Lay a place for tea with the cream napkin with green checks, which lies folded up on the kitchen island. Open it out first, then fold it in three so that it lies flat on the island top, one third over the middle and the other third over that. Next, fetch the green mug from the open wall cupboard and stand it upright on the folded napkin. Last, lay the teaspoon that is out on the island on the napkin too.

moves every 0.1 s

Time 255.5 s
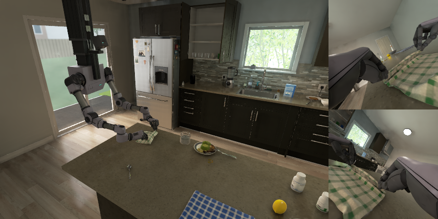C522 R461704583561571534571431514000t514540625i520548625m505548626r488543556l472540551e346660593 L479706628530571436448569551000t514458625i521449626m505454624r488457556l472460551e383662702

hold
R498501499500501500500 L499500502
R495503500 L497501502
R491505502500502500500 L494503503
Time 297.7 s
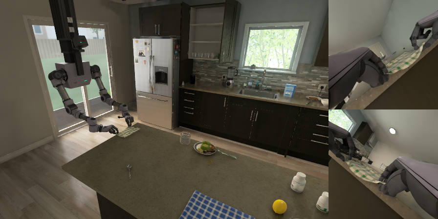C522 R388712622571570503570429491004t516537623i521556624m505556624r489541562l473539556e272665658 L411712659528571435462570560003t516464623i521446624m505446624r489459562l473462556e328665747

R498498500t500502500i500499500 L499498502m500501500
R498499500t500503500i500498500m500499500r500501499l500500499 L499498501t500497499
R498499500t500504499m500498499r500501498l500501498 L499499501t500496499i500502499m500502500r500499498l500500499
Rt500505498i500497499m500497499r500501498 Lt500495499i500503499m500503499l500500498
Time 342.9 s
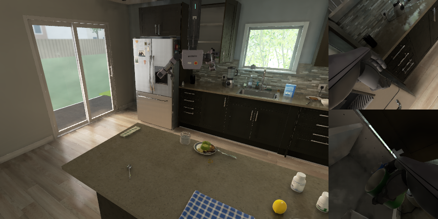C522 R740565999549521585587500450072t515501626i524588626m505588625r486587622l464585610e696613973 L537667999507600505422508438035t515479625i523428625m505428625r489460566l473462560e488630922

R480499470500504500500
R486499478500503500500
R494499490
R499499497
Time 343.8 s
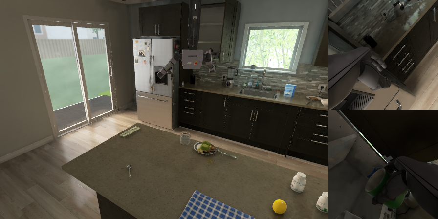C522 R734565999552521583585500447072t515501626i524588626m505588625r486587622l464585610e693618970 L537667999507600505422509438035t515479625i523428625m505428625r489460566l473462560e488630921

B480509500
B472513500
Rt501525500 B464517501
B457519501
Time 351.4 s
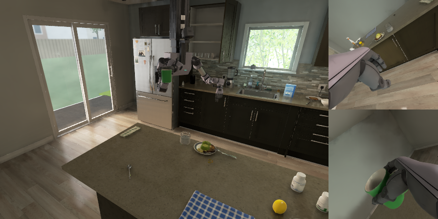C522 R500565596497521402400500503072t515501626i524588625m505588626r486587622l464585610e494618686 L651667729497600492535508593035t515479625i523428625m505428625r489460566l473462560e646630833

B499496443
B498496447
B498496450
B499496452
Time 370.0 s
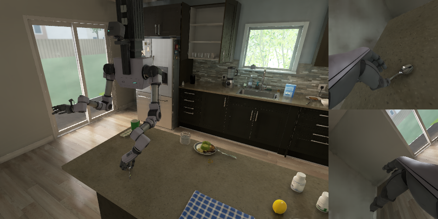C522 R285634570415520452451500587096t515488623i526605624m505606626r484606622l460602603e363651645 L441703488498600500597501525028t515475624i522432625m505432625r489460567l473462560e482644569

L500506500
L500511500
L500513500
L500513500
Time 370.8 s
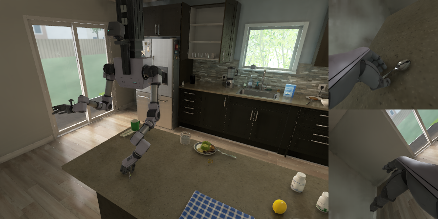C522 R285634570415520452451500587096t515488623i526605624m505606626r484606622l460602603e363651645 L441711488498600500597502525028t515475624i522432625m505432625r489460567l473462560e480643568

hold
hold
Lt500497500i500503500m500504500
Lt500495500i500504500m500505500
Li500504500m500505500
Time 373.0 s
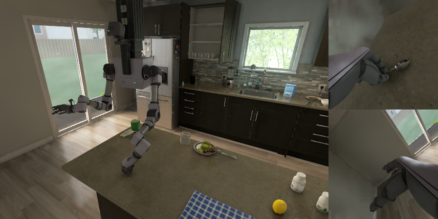C522 R285634570415520452451500587096t515488623i526605624m505606626r484606622l460602603e363651645 L441711488498600500597502525002t515463624i521446625m505446626r489460560l473462555e480643568

hold
L499500499r500499497l500499498
hold
hold
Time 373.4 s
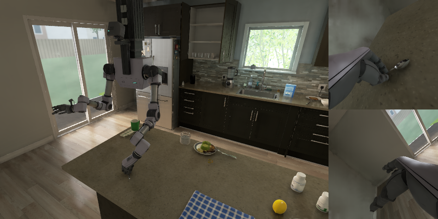C522 R285634570415520452451500587096t515488623i526605624m505606626r484606622l460602603e363651645 L441711488498600500597502525001t515463624i521446625m505447626r488459557l473461553e480643567

Lm500505498r500499499l500499498
hold
hold
hold
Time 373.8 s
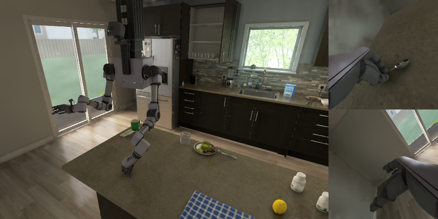C522 R285634570415520452451500587096t515488623i526605624m505606626r484606622l460602603e363651645 L441711488498600500597502525001t515463624i521446625m505447626r488458556l472460551e480643567

L500498501t501492497i500503499m500504498
L500493501
L500487500t501493498i500503499r500500502l500500501
L500481499
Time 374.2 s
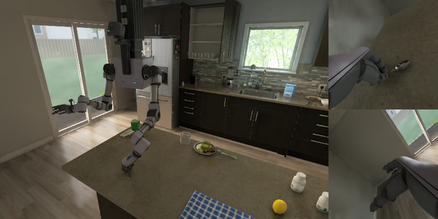C522 R285634570415520452451500587096t515488623i526605624m505606626r484606622l460602603e363651645 L441708488499600500597501525000t515458623i521447624m505450624r488458556l472460551e480643568

L500473499t500495499i500503499m500502499r500500501
L500469500r500500499
L500474500l500500499
L500481500r500499499l500499499
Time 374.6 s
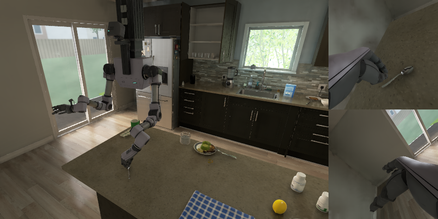C522 R285634570415520452451500587096t515488623i526605624m505606626r484606622l460602603e363651645 L441696488499600499597501525000t515458623i521447624m505450624r488458557l472460552e483644570

L499490500r500499499
Lt500499500i500501500m500501500
Lt501500500r500501501l500501501
L500500500t500499500r500501503l500501502
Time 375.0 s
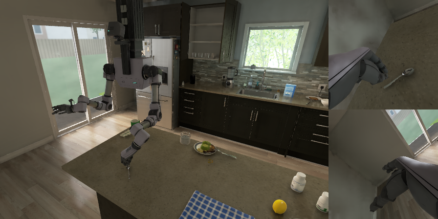C522 R285634570415520452451500587096t515488623i526605624m505606626r484606622l460602603e363651645 L441694488499600500597501525000t515459624i521447625m505450625r488458557l472460551e483644570

Lr500501503l500501503
L500504501t500502500i500498500m500497500r500501503l500501503
L499509502501500500500t500509501i501492501m500489501r500501505l500501504
L498514503502500500500t500513501i501488501m500486501r500502507l500502505
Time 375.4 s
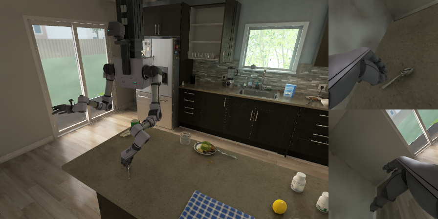C522 R285634570415520452451500587096t515488623i526605624m505606626r484606622l460602603e363651645 L440696489499600501597501525006t515464624i521442625m505443625r489459562l473462556e483644570

L497517503502499500500t500511500i501489500m500487500r500501505l500501504
L498518504502499500500m500493500
L498518504503499500500t500503500l500500501
L499515503
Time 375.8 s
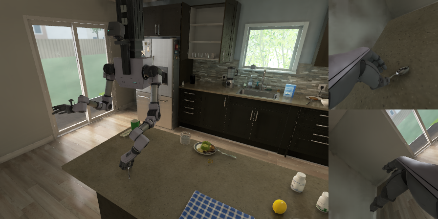C522 R285634570415520452451500587096t515488623i526605624m505606626r484606622l460602603e363651645 L439704490498600505597500526024t515472624i522433625m505434625r489460566l473462559e481644569

L499513502
L500511502
L500510500
L500509499
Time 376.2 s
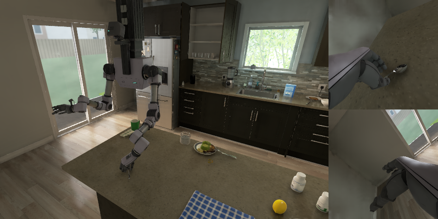C522 R285634570415520452451500587096t515488623i526605624m505606626r484606622l460602603e363651645 L439709491498600505597500526025t515473625i522433625m505434625r489460566l473462559e480643569

L499509500
L499507500
L500505500
hold
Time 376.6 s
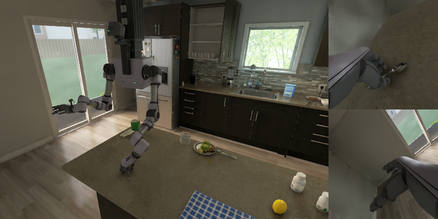C522 R285634570415520452451500587096t515488623i526605624m505606626r484606622l460602603e363651645 L439711491498600505597500526025t515473625i522433625m505434625r489460566l473462559e479643568

hold
hold
hold
L500501500
hold
L500501500
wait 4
Lt500495500i500502500m500503500
Lt500494500i500504500m500505500
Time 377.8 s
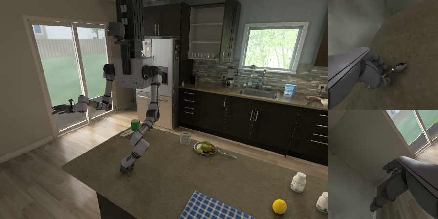C522 R285634570415520452451500587096t515488623i526605624m505606626r484606622l460602603e363651645 L439712491498600505597500526024t515473625i522434625m505434625r489460566l473462559e479643568

Lt500494500
L499501501501500500500t500494499i500504500m500505500
Lt500493499i500504500m500505500
L499501500i500504500m500505500
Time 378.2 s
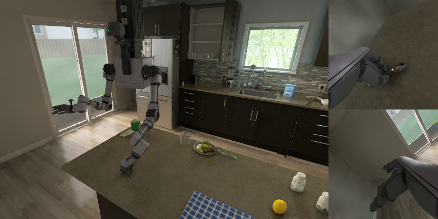C522 R285634570415520452451500587096t515488623i526605624m505606626r484606622l460602603e363651645 L439712491499600505597500526009t515465624i522439625m505442625r489460566l473462559e479643568

Lt500496500i500504500m500505500
Lt500497500i500504500m500505500
Lt500501500i500505500m500499500
Li500505500m500499500
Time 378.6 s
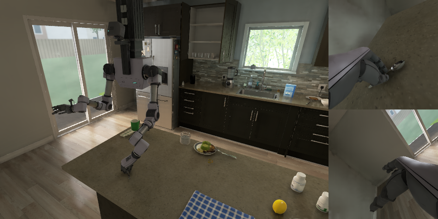C522 R285634570415520452451500587096t515488623i526605624m505606626r484606622l460602603e363651645 L439712490498600505597500526005t515464624i521444625m505444625r489460566l473462559e479643568

Li500505500
Lt500496499i500500499m500502500
Lt501491498i500501499m500504499r500500498l500500498
Li500501499r500500497
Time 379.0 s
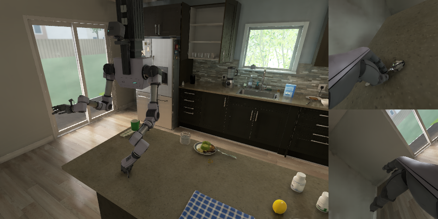C522 R285634570415520452451500587096t515488623i526605624m505606626r484606622l460602603e363651645 L439712490498600505597500526001t515462624i521446625m505445625r489460565l473462559e479643568

Lt500494498r500500497l500500497
Lt500497499i500503499r500500497
Lr500500497l500500498
L500501500r500500497l500500498
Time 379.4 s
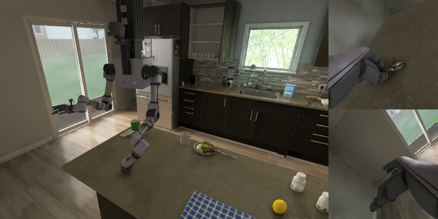C522 R285634570415520452451500587096t515488623i526605624m505606626r484606622l460602603e363651645 L439712491499600505597500526000t515458623i521447625m505448624r489460561l473462555e479643568

Lr500499497l500500498
L499501500l500499498
Lm500501500r500499498
Lr500499499l500499499
Ll500499499
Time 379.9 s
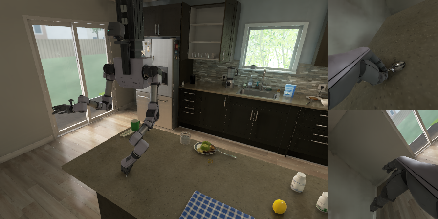C522 R285634570415520452451500587096t515488623i526605624m505606626r484606622l460602603e363651645 L439712491499600505597500526000t515458623i521447624m505449624r488459558l473462553e478643567

Lt500497499
Ll500499499
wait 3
Lt500499500i500501500m500499500l500500501
L500500500t500505501i500495501m500494501r500501503l500501503
L500500500499500500500t500511501i501490500m500488501r500502507l500501505
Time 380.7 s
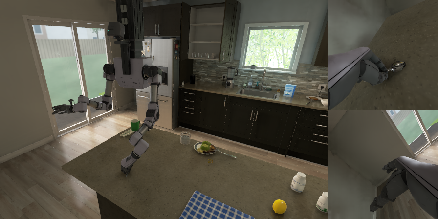C522 R285634570415520452451500587096t515488623i526605624m505606626r484606622l460602603e363651645 L439712491499600505597500526000t515459623i521447625m505447624r488458558l472461553e478643567

Lt500513501i501488500m500488501r500502507l500501505
L500500501t500511501m500490501r500501505l500501504
L500499500t500509501m500493501l500501503
Lm500495501
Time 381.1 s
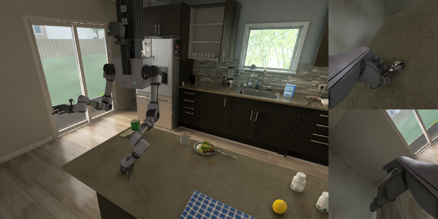C522 R285634570415520452451500587096t515488623i526605624m505606626r484606622l460602603e363651645 L439712491499600505597500526022t515472624i522435625m505434625r489460565l473462559e479643568

Li500499501
Lt500499500m500499501
Lt500497500
Lm500500501
Lm500501500
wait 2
Lm500501500
hold
L500500500m500501500
L501499498m500501500
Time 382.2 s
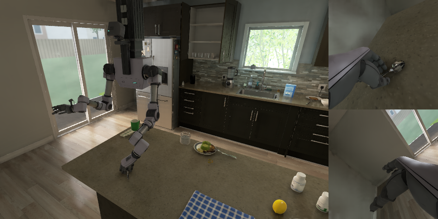C522 R285634570415520452451500587096t515488623i526605624m505606626r484606622l460602603e363651645 L439711490499600504597500526023t515472625i522434626m505434626r489460566l473462560e479643568

L501499496
L501499495
L501500496
L501501497
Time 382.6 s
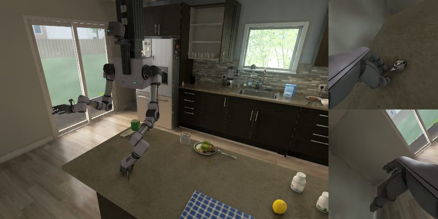C522 R285634570415520452451500587096t515488623i526605624m505606626r484606622l460602603e363651645 L439711489499600505597500526023t515472625i522434626m505435626r489460566l473462560e478642566

hold
hold
hold
Lt500496500i500505500m500504500
Lt500494500i499506500m500506500
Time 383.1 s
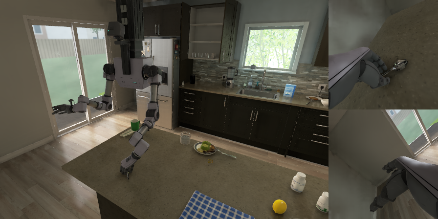C522 R285634570415520452451500587096t515488623i526605624m505606626r484606622l460602603e363651645 L440711488499600505597500526018t515470625i522437626m505437626r489460566l473462560e478642566

Li499507500m500506500
Lt500495500i499507500m500506500
Lt500495500i499507500m500506500
Lt500495500i499507500m500506500
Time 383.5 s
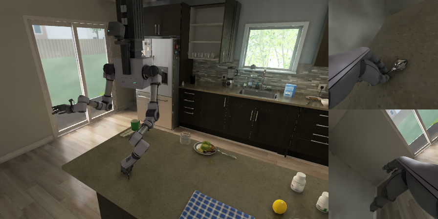C522 R285634570415520452451500587096t515488623i526605624m505606626r484606622l460602603e363651645 L439711488499600504597500526005t515464625i521445626m505444626r489460566l473462560e478642566

Lt500494499i500505499m500506499
Lt500495498m500502498
Lt501491497i500504498m500503498r500500498l500500497
Lr500500497
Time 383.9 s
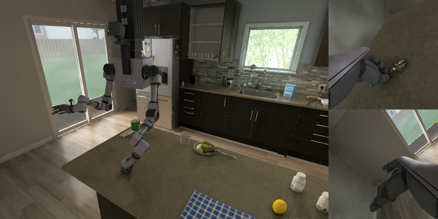C522 R285634570415520452451500587096t515488623i526605624m505606626r484606622l460602603e363651645 L440712488499600505597500526003t515463625i521447626m505445625r489460565l473462559e478642566

Lr500500497
Lr500500497l500500498
hold
Lm500503498r500500497l500500498
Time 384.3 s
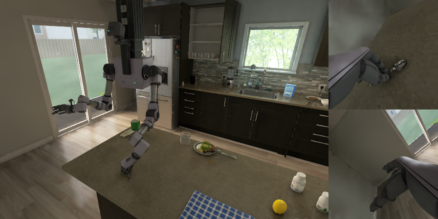C522 R285634570415520452451500587096t515488623i526605624m505606626r484606622l460602603e363651645 L440712488499600505597500526002t515463625i521446626m505445626r489460561l473462555e478642566

hold
L500501500r500499498l500499498
hold
hold
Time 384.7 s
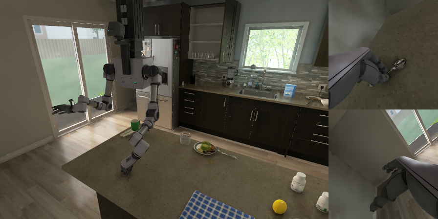C522 R285634570415520452451500587096t515488623i526605624m505606626r484606622l460602603e363651645 L440712488499600505597500526002t515463625i521447626m505445625r488459558l472461553e478642566

Lr500499499l500499499
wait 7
L500498500
L500496500
L500495500i500505499m500502500r500499499
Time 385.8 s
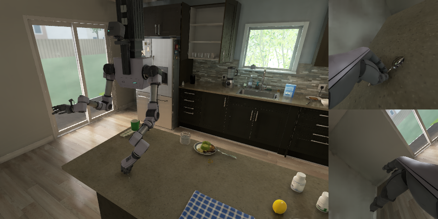C522 R285634570415520452451500587096t515488623i526605624m505606626r484606622l460602603e363651645 L440711488499600505597500526000t515461624i521447626m505446624r488458558l472461553e478642566

L500493500
L500491500
L500491500i500505498m500503499
L500491499t500496499
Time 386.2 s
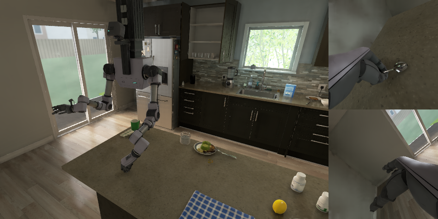C522 R285634570415520452451500587096t515488623i526605624m505606626r484606622l460602603e363651645 L439708488499600504597500526000t515459623i521448626m505448625r488458557l472461553e479642567

L500492500m500502499
L500494500
hold
Lt501495499
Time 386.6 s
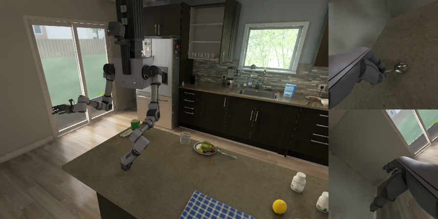C522 R285634570415520452451500587096t515488623i526605624m505606626r484606622l460602603e363651645 L440705488499600505597500526000t515459624i521449625m505449624r488458557l472461553e480642567

hold
L500501500
L500504500t501495498m500502499
L500508500t501497499m500501500r500500501
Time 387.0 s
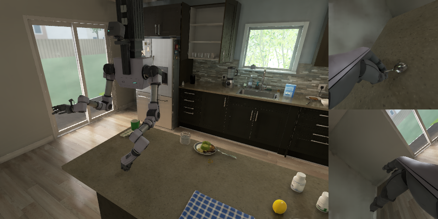C522 R285634570415520452451500587096t515488623i526605624m505606626r484606622l460602603e363651645 L440706488499600505597500526000t515458624i521448626m505449624r488458557l472461553e480642567

L500510500t500498499i500504499r500501502l500500501
L500510500
L500508500r500501502l500501502
L499507500i500503499
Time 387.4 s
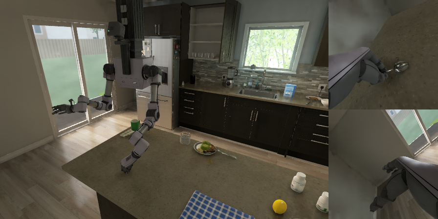C522 R285634570415520452451500587096t515488623i526605624m505606626r484606622l460602603e363651645 L440710488499600505597500526000t515459624i521449626m505449624r488459559l473461554e479642566

L499505500t501497499
L500503500
hold
hold
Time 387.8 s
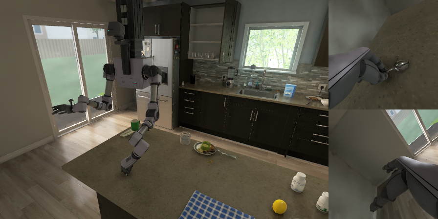C522 R285634570415520452451500587096t515488623i526605624m505606626r484606622l460602603e363651645 L439711488498600505597500526000t515459624i521449626m505449624r488459560l473461555e478642566

hold
Lt500499499i500501499m500498500r500500501
Lt500509501i501491501m500489502r500501503l500501502
Lt500519501i502482501m500483501r500501505l500501504
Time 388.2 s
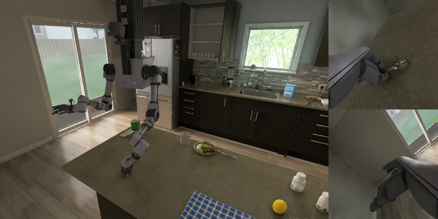C522 R285634570415520452451500587096t515488623i526605624m505606626r484606622l460602603e363651645 L440712488499600505597500526000t515461624i521447626m505446625r489459561l473462555e478642566

Lt500521501i502479500m500482500r500501505l500501504
Lm500485500l500500503
Li501492499
hold
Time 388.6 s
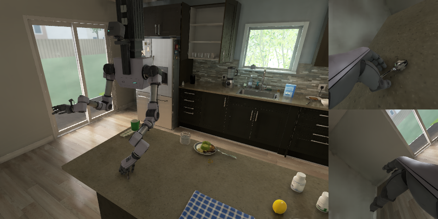C522 R285634570415520452451500587096t515488623i526605624m505606626r484606622l460602603e363651645 L440712488499600505597500526040t515481625i523426626m505426625r489460566l473462559e478642566

hold
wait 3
L500499500
L500498500
L500498500
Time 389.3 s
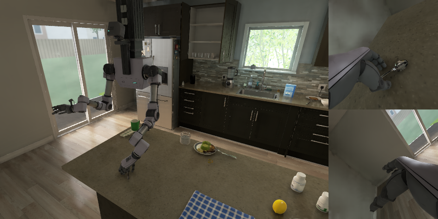C522 R285634570415520452451500587096t515488623i526605624m505606626r484606622l460602603e363651645 L439711488499600505597500526042t515482625i523425625m505425626r489460566l473462560e478642566

L500498500
L500497500
L499495502
L499493504
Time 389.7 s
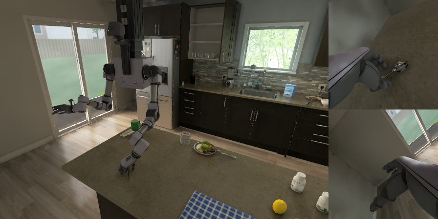C522 R285634570415520452451500587096t515488623i526605624m505606626r484606622l460602603e363651645 L439710489499600504597500526042t515482625i523425625m505425626r489460566l473462560e479642567

L498492508
L496492512
L495494516
L495496518
